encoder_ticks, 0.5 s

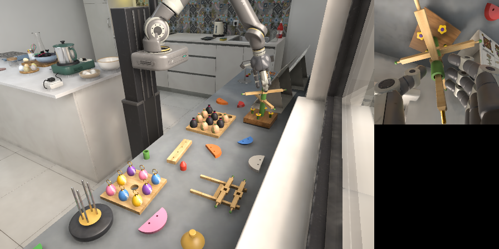R joints -43 39 -29 113 -112 -31 44, 589 207 1018, 21 18 -96, -39 92 9, 41, tips 0 -33 176, 30 31 178, 0 31 178, -30 30 178. Torso joints 922. Base. Camera 840 -1044 1451, -45 76 -48, 87 49 -3
1560,2497,1713,3337,773,1690,2550,41,0,-33,176,30,31,178,0,31,178,-30,30,178,922,0,0,2048

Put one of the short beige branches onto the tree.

1546,2421,1703,3434,774,1723,2507,41,0,-33,176,30,31,178,0,31,178,-30,31,178,922,0,0,2048
